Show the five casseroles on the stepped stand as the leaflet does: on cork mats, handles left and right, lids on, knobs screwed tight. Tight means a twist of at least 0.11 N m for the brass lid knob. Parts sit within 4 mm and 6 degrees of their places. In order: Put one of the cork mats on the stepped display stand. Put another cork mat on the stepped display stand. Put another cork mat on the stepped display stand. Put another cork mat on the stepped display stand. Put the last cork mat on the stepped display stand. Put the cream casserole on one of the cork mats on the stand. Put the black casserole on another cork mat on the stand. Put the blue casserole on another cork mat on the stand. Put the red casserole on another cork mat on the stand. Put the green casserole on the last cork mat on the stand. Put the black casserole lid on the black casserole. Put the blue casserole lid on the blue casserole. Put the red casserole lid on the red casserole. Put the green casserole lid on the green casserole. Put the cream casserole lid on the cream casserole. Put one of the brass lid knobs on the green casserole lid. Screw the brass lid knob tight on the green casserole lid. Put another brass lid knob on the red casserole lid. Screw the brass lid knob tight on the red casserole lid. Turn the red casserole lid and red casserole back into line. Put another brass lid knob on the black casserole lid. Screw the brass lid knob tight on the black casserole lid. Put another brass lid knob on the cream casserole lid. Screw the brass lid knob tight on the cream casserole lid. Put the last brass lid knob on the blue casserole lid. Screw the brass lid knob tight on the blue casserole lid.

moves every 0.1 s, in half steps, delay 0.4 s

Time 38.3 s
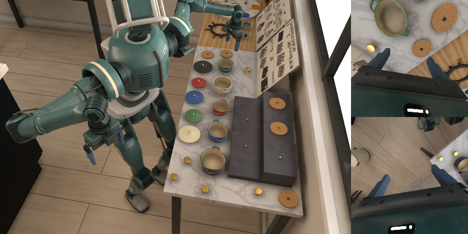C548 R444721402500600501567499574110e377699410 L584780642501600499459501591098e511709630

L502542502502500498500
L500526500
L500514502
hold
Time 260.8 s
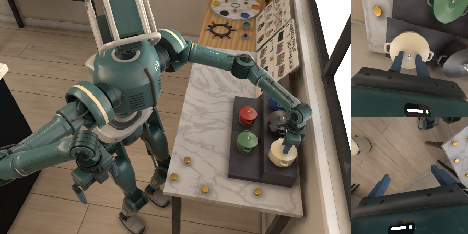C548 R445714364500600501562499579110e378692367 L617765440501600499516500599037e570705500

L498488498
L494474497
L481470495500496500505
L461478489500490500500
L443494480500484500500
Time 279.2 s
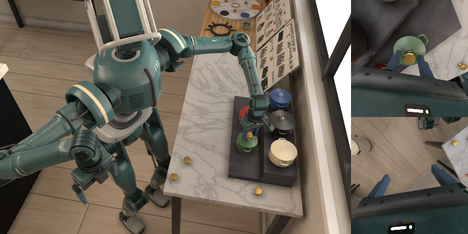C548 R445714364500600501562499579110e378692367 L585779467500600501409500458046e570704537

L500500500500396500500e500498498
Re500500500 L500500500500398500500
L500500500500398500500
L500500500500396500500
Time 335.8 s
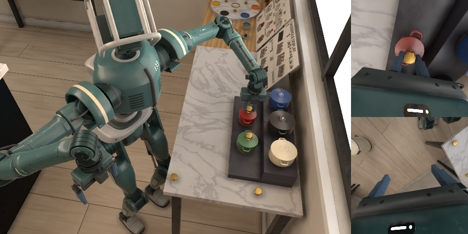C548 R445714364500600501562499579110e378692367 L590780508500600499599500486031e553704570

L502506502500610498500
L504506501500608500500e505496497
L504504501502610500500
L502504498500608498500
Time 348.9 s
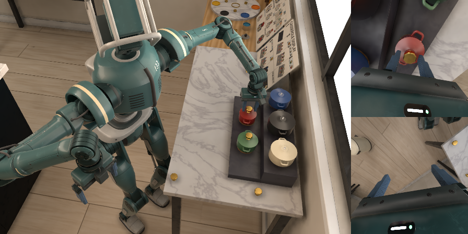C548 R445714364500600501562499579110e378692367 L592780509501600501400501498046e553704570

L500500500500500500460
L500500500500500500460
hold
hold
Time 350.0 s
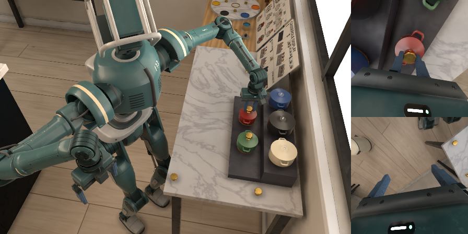C548 R445714364500600501562499579110e378692367 L592780509500600501400500498031e553705570

L500506500500604500500
L500506500500610500500
L500506502500610502500
L500506502500610502500
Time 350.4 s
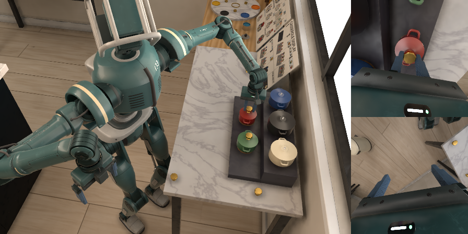C548 R445714364500600501562499579110e378692367 L592780509501600501405501531031e553704570

L500506502500610500500
L500506502500608500500
L499506504500610500500
L499506504502608500500
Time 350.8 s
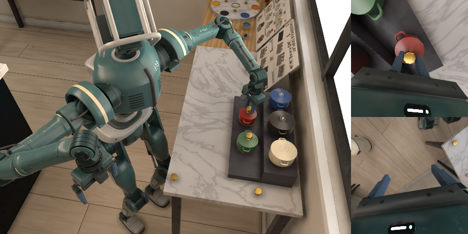C548 R445714364500600501562499579110e378692367 L592780508501600500458501591031e553704570

L500506502502608500500e505494497
L500506502502610500500
L500506502500610500500
L500508502502610500500
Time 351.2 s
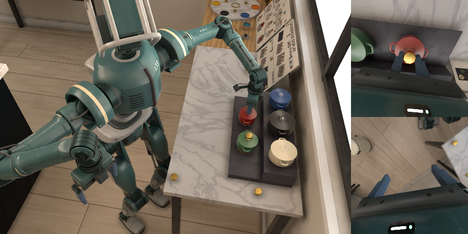C548 R445714364500600501562499579110e378692367 L591780507501600499537501593031e553704570

L500508502502610500500
L499508504500610500500
L501508504500610500500
L502506502502608500500
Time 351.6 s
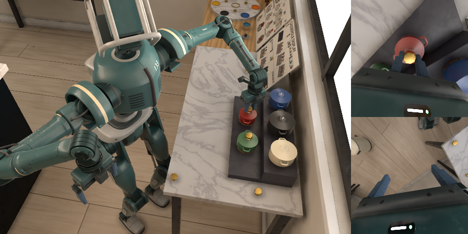C548 R445714364500600501562499579110e378692367 L591780508500600499593501536031e553703570

L502506502502608498500
L502506502500608498500
L501506504500608500500
L502506502500610500500
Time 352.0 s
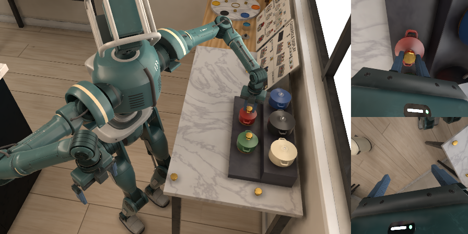C548 R445714364500600501562499579110e378692367 L590780508499600499590501456031e553704570

L500506502500610500500
L500506502500608498500
L500508502500610500500e504494499
L502508502500604500500
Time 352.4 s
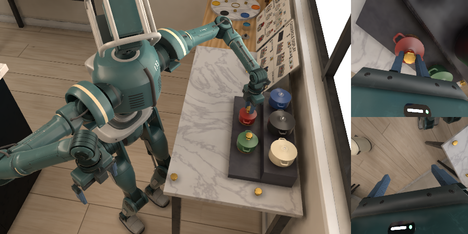C548 R445714364500600501562499579110e378692367 L590780509499600500530500405031e553704570

L502506500500572500500
L500506500500536500500
L500506500500514500500
hold
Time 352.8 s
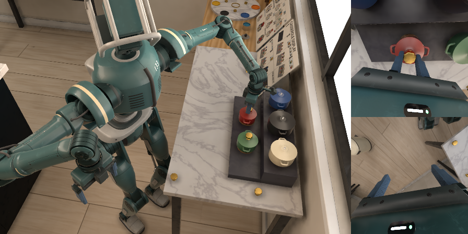C548 R445714364500600501562499579110e378692367 L591780509500600501451500413031e553703570

L500506500500502500500
hold
L500506500500500500515
L500504500
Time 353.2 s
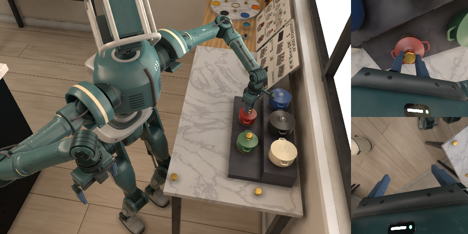C548 R445714364500600501562499579110e378693366 L591780509500600501431501428031e554703570

L500502500
L500496500500496500500
L500496500500486500500
L502498500500452500500
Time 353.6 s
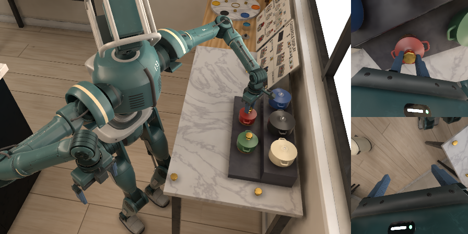C548 R445714364500600501562499579110e378693366 L591780509500600501430501428036e554703570

L502500500500418500500
L500500500500402500500
L500500500500398500500
L500500500500398500500
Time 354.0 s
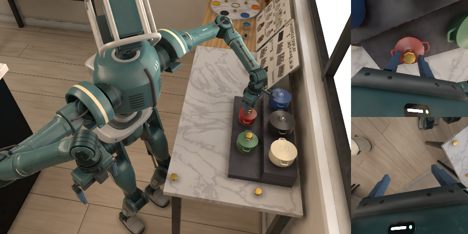C548 R445714364500600501562499579110e378693366 L591780509500600501438501422046e554703570

L500502502500398500500
L500502500500398500500
L500500500500398500500
L500500500500400500500
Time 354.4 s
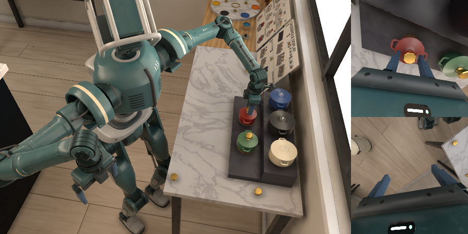C548 R445714364500600501562499579110e378693366 L591780509499600500506500400046e553703570

L500500502500400500500
L500500500500398500500
L500500500500398500500
L500500500500398500500e502494498
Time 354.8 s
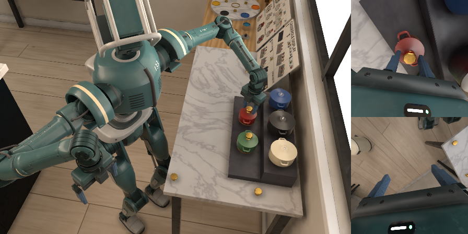C548 R445714364500600501562499579110e378693366 L590780509499600500574500433046e553704570

L500500500500400500500
L500500498500398500500
L500500500500398502500
L500500500500400502500
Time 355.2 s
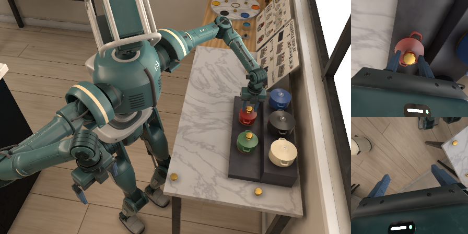C548 R445714364500600501562499579110e378693366 L590780508500600499600500503046e553704570

L500500500500398500500
L500500500500398500500
L500500500500400500500
L500500500500398500500
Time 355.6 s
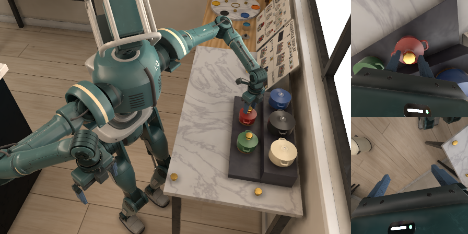C548 R445714364500600501562499579110e378692367 L591780508500600499569501572046e553704570

L500502498500400500500
L500502498500398500500
L500500500500398500500
L498500502500398500500
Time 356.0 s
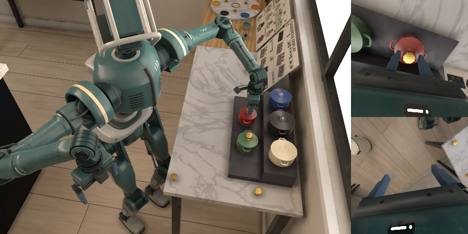C548 R445714364500600501562499579110e378692367 L592780508501600499500501600046e553704570

L498500502500400500500e502492500
L500498500500398500500
L500498500500404500500
L500502502500434500500
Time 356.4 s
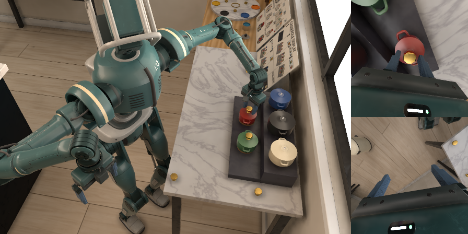C548 R445714364500600501562499579110e378692367 L592780508501600500430500572046e553704570

L500500500500468500500
L500500500500488500500
L500500500500496500500
hold
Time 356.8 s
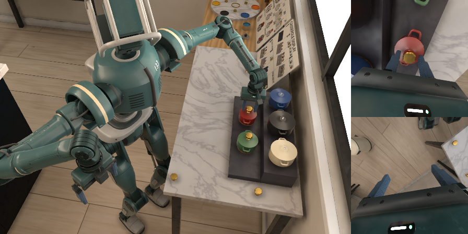C548 R445714364500600501562499579110e378692367 L592780509500600501400500508046e553704570

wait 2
L500502500500500500460
L500502500500500500460
L500500500500500500460
L500500500500500500466
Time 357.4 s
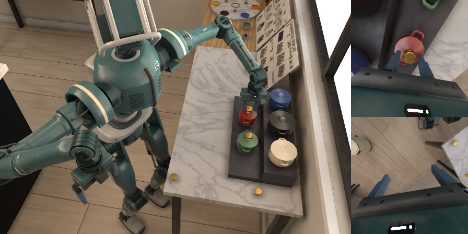C548 R445714364500600501562499579110e378691367 L592780509500600501400500499046e553704570

hold
hold
hold
hold
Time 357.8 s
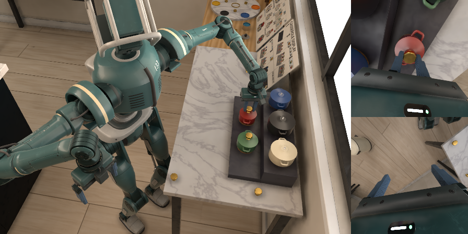C548 R445714364500600501562499579110e378691367 L592780509500600501400500499031e553704570

L500502500500512500500
L500504500500528500500
L500504500500560500500
L500504500500592500500
L500504500500606500500
L500504500500608500500
L498504500500610500500
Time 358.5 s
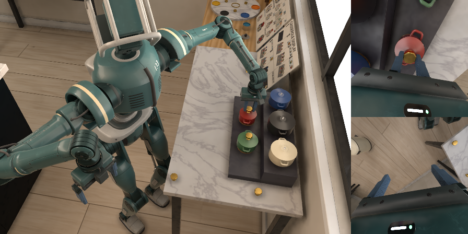C548 R445714364500600501562499579110e378691367 L592780509500600501400500508031e553704570

L498506500500608500500
L498506500500608500500
L498506500500610502500
L498506502500610502500
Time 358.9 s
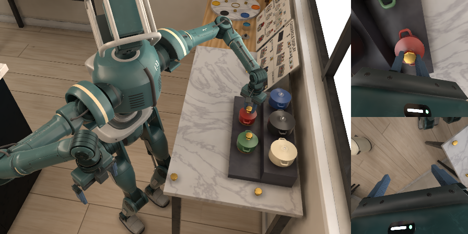C548 R445714364500600501562499579110e378691367 L592780508501600500432500574031e553704570

L498506502500610500500
L498506502500608500500
L500504502502608500500e504494499
L499504504502610500500
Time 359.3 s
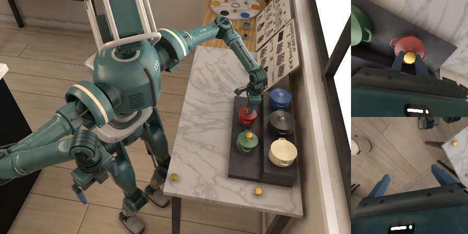C548 R445714364500600501562499579110e378691367 L592780508501600499507501600031e553704570

L499504504502610500500
L499504506502610500500
L499504506502608500500
L501504504502608500500
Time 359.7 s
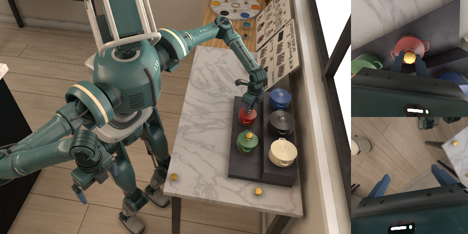C548 R445714364500600501562499579110e378692367 L591781507501600499578500563031e553704570

L501504504502610500500
L501504504500608500500
L504504503500610500500
L502504502502610498500
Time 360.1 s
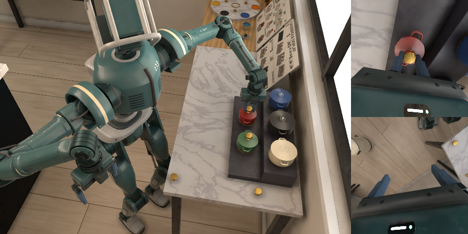C548 R445714364500600501562499579110e378693367 L590781508500600499599500486031e553704570

L502506500500608498500
L502504500500608500500
L502504500500608500500
L502504500500608500500e502494498
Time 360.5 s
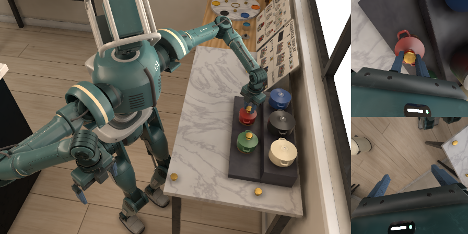C548 R445714364500600501562499579110e378693367 L590781509499600500557500418031e553704570

Re500498502 L500504500500604500500
L500504500500572500500
L500504500500538500500
hold
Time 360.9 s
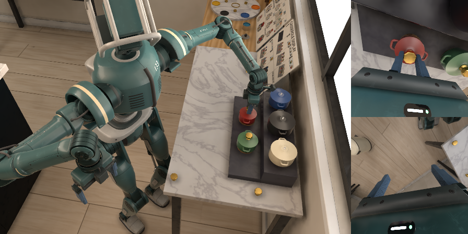C548 R445714364500600501562499579110e378693367 L591781509499600501480500402031e553704570

L500504500500504500500
hold
hold
L500502498500500500515
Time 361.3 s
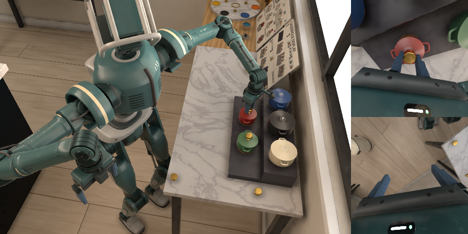C548 R445714364500600501562499579110e378692367 L591781510500600501432500427031e553704570

L500500498500498500500
L500498500500494500500
L500498500500486500500
L502498500500452500500
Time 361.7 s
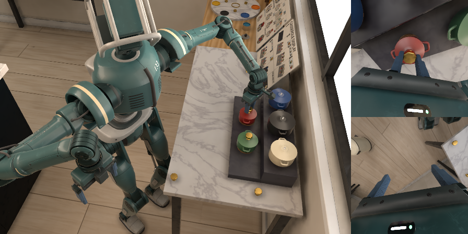C548 R445714364500600501562499579110e378692367 L591781510500600501430500428031e553704570

L502500500500416500500
L500500500500402500500
L498500500500400500500
L500500500500400500500
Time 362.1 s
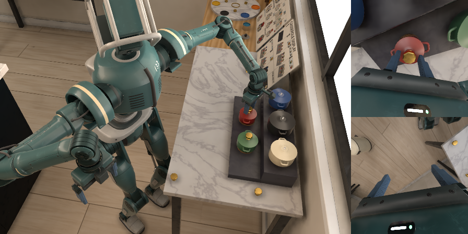C548 R445714364500600501562499579110e378692367 L591780509500600501434500425046e553704570

L500500500500398500500
L500500500500398500500e502494498
Re500500500 L500500502502398500500
L500500500500400500500
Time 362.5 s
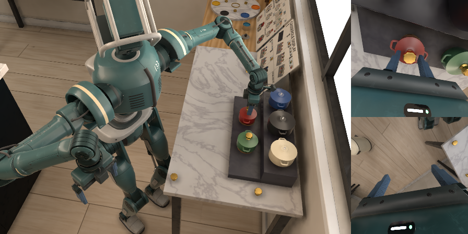C548 R445714364500600501562499579110e378692367 L591780509499600500497500400046e553704570

L500502500500398500500
L500500500500398500500
L500500500500398500500
L500500500500398500500
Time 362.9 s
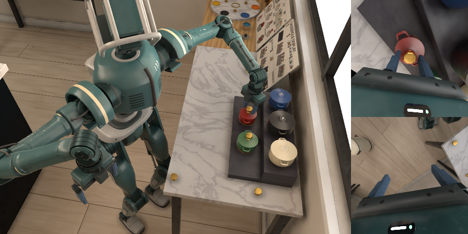C548 R445714364500600501562499579110e378692367 L590780509499600500567500426046e553703570

L500500498500398500500
L498500498500398500500
L498502500500398500500
L500500500500398500500e502494498
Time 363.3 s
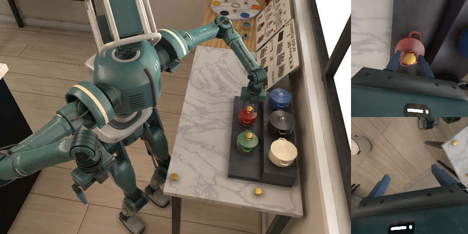C548 R445714364500600501562499579110e378692367 L590781508500600499600500493046e553704570

Re500500500 L502500500500400500500
L502500500500398500500
L500502500500398502500
L500500500498398500500
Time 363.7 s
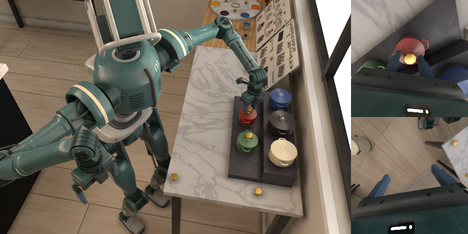C548 R445714364500600501562499579110e378692367 L591781508500600499576500565046e553704570

L498498500500400500500
L498498500500398500500
L498500498500398500500
L500500500500398500500
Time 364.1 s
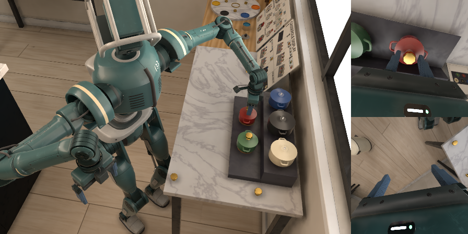C548 R445714364500600501562499579110e378692367 L592781508500600500509500600046e553704570

L500500502500398500500
L500500502500398500500e502492500
L500500500500404500500
L502498500500434500500
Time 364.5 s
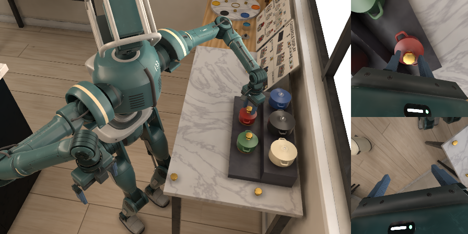C548 R445714364500600501562499579110e378692367 L592780508501600500438500578046e553704570

L500500500500468500500
L500500500500488500500
L502500500500496500500
hold
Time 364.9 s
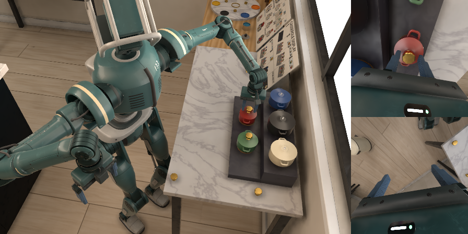C548 R445714364500600501562499579110e378692367 L592780509500600500401500514046e553703570

hold
hold
L500500500500500500460
L502500500500500500460
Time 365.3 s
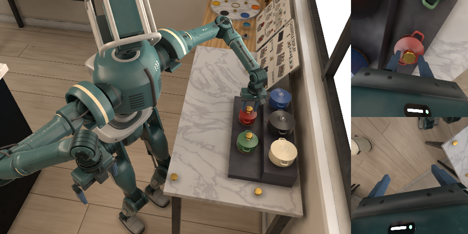C548 R445714364500600501562499579110e378692367 L592780509500600501400500499046e553704570

L502500500500500500460
L500500500500500500464
hold
hold
hold
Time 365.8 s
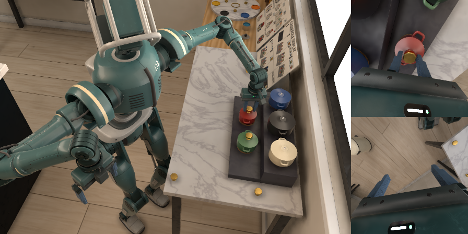C548 R445714364500600501562499579110e378692367 L592780509500600501400500498032e553704570

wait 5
L500502500500512500500
L500504498500528500500
L500506498500556500500
L498506500500584500500
L498506500500598500500
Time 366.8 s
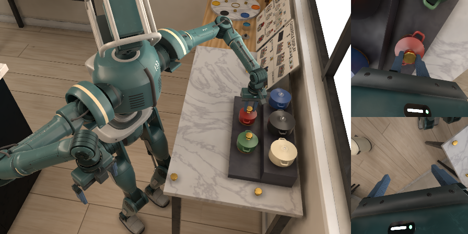C548 R445714364500600501562499579110e378692367 L592780509500600501400500500031e553704570

L500506500500600500500
L500506500500600500500
L500506502500600500500
L498508502500600500500
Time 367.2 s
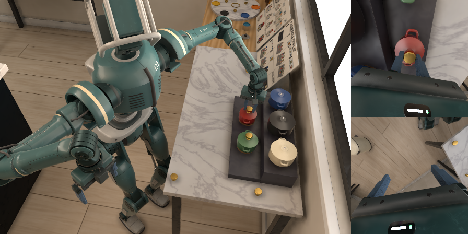C548 R445714364500600501562499579110e378692367 L592780509501600501411501546031e553704570

L498508502500600500500
L498508502500600500500
L498508502500600500500
L498508502502598500500
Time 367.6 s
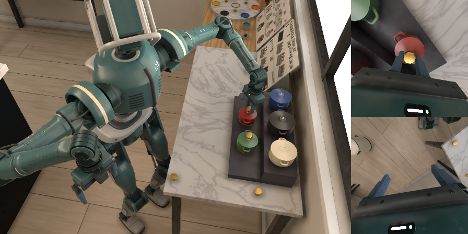C548 R445714364500600501562499579110e378692367 L592780508501600500467501594031e553704570

L498506502502600500500
L500506502500600502500e502494498
Re500502498 L500506502500598502500
L500506502502600500500
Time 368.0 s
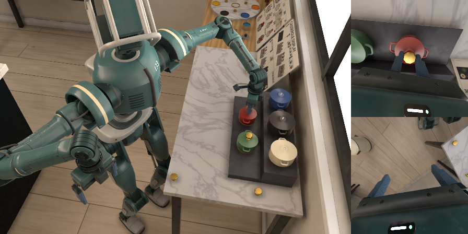C548 R445714364500600501562499579110e378692367 L592780508501600499540501592031e553704570

L500506502502600500500
L500506502500600500500
L499506504500600500500
L500506502500600500500
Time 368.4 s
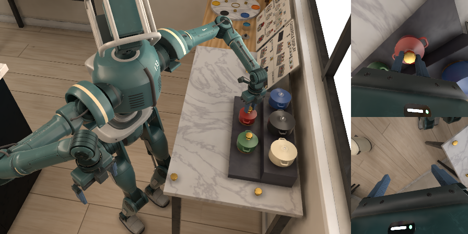C548 R445714364500600501562499579110e378692367 L591780508500600499591501541031e553704570

L500506502500596500500
L500506500500576500500
L500506500500556500500
L500508500500538500500
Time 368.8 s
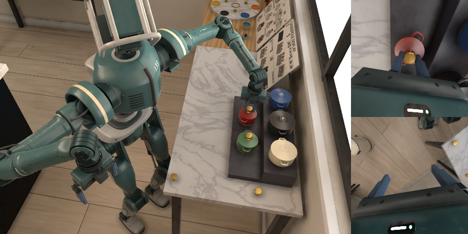C548 R445714364500600501562499579110e378692367 L591780509499600499595500468031e553704570

L500510502500524500500
L500510502500518500500
L500512502500516500500
L500512502500514500500
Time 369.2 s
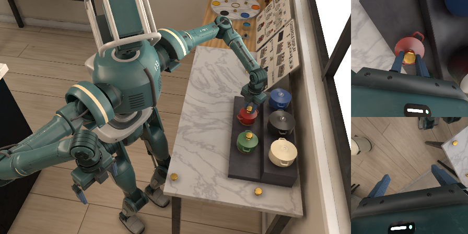C548 R445714364500600501562499579110e378692367 L591780509499600500566500425031e553704570

L500512502500514500500
L500512502502514500500
L500512502502512500500
L500512502500508500500
